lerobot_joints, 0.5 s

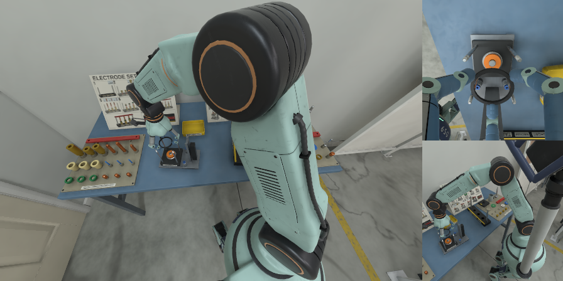R joints -26 21 98 -2 53 83, 445 220 1017, 2 3 -100, 56 -83 -2, 54, tips 0 -34 147, 29 17 146, -32 18 146. Torso joints 280. Base. Head -24 54. Camera 39 180 1520, 53 -24 -81, -41 -91 0
{"j1.pos": -25.6, "j2.pos": 20.9, "j3.pos": 97.9, "j4.pos": -2.5, "j5.pos": 52.7, "j6.pos": 83.0, "grip.pos": 38, "thumb_x.pos": 0.0, "thumb_y.pos": -34.4, "thumb_z.pos": 146.5, "index_x.pos": 29.0, "index_y.pos": 16.8, "index_z.pos": 146.2, "middle_x.pos": -31.9, "middle_y.pos": 18.0, "middle_z.pos": 146.1, "t1.pos": 280.0, "forward.pos": 0.0, "left.pos": 0.0, "turn_left.pos": 0.0, "pan.pos": -24.0, "tilt.pos": 54.3}

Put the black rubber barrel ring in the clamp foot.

{"j1.pos": -25.4, "j2.pos": 23.2, "j3.pos": 99.6, "j4.pos": -2.6, "j5.pos": 48.7, "j6.pos": 83.0, "grip.pos": 27, "thumb_x.pos": 0.0, "thumb_y.pos": -26.1, "thumb_z.pos": 144.6, "index_x.pos": 20.2, "index_y.pos": 12.7, "index_z.pos": 143.3, "middle_x.pos": -21.9, "middle_y.pos": 9.8, "middle_z.pos": 143.0, "t1.pos": 280.0, "forward.pos": 0.0, "left.pos": 0.0, "turn_left.pos": 0.0, "pan.pos": -24.0, "tilt.pos": 54.3}
